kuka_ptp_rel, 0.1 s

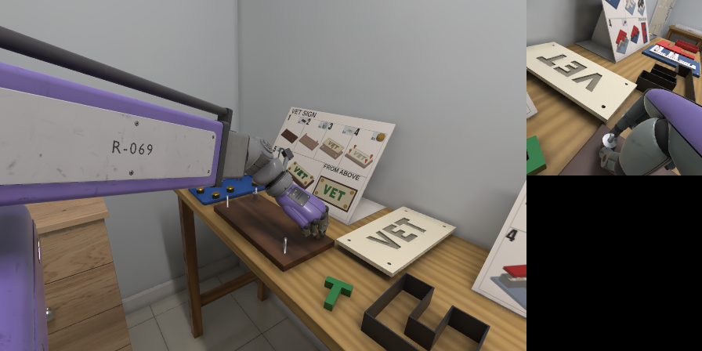R joints -25 73 63 -46 -69 129, 635 123 44, 40 6 -91, 17 -98 1, 0, tips 16 35 121, 15 64 122, 7 33 70, -8 29 64, -17 31 57. Torso joints 700. Base. Camera 186 -230 391, 59 73 -36, 78 -62 2

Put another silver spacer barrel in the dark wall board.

SET_thumb({thumb_x -0.1, thumb_y -4.1, thumb_z 1.0})
SET_index({index_x 0.0, index_y 4.0, index_z 1.0})
SET_little({little_x -0.5, little_y 0.0, little_z -1.8})
